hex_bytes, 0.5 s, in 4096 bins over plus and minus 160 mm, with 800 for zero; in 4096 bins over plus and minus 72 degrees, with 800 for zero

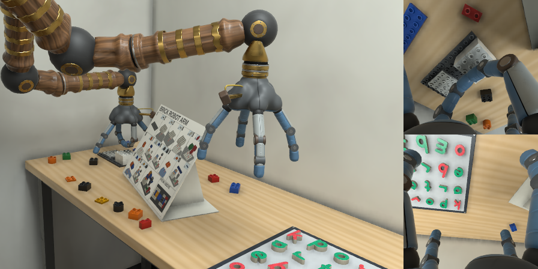R 124 271 892, 0 100 0, -9 0 100, 195, tips 0 -110 179, 109 0 179, 0 109 179, -109 0 179. L -286 475 1568, 0 100 0, 67 0 -74, 0, tips 0 6 160, 134 0 167, 0 -7 160, -134 0 167. Base. Camera 540, 1 25 97, 100 -5 0

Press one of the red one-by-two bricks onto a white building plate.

7F87FF805800800800000800800800800800800800800800800800800AB2B1C8198038026EFEAE80091C89F86C8007AB80068C8F377A8007A1800800800
